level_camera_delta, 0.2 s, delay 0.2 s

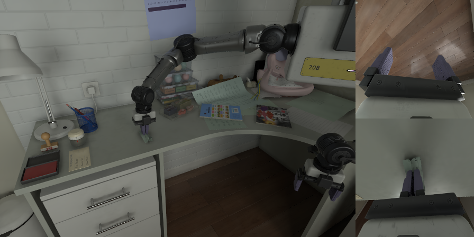R -155 488 751, -5 100 -2, 90 5 44, 3. L 462 532 453, 0 100 0, 92 0 -40, 94. Camera 1263, 0 49 87, 100 0 0

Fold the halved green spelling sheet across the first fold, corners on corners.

R494502497484500532497 L500500500500500500500
